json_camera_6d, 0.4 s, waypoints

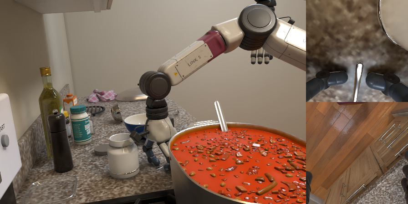R 417 -165 1056, 8 97 22, -57 22 -79, 126, tips 0 -75 145, 23 74 147, 0 74 147, -23 74 147. L 25 183 791, 9 98 20, -65 -10 75, 22, tips 0 20 128, 23 -103 129, 0 -19 130, -23 -103 129. Camera 351, -8 -97 -22
{"right": {"position": [0.417, -0.165, 1.056], "rotation": [0.818, 0.064, -0.572, -0.571, 0.220, -0.791], "gripper": 0.126, "thumb": [0.000, -0.075, 0.145], "index": [0.023, 0.074, 0.147], "middle": [0.000, 0.074, 0.147], "ring": [-0.023, 0.074, 0.147]}, "left": {"position": [0.025, 0.183, 0.791], "rotation": [-0.755, 0.196, -0.625, -0.649, -0.098, 0.754], "gripper": 0.022, "thumb": [0.000, 0.020, 0.128], "index": [0.023, -0.103, 0.129], "middle": [0.000, -0.019, 0.130], "ring": [-0.023, -0.103, 0.129]}}

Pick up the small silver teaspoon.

{"right": {"position": [0.417, -0.165, 1.055], "rotation": [0.818, 0.064, -0.572, -0.571, 0.221, -0.791], "gripper": 0.126, "thumb": [0.000, -0.075, 0.145], "index": [0.023, 0.074, 0.147], "middle": [0.000, 0.074, 0.147], "ring": [-0.023, 0.074, 0.147]}, "left": {"position": [0.025, 0.185, 0.791], "rotation": [-0.755, 0.198, -0.625, -0.650, -0.096, 0.754], "gripper": 0.010, "thumb": [0.000, 0.016, 0.129], "index": [0.023, -0.103, 0.129], "middle": [0.000, -0.011, 0.130], "ring": [-0.023, -0.103, 0.129]}}
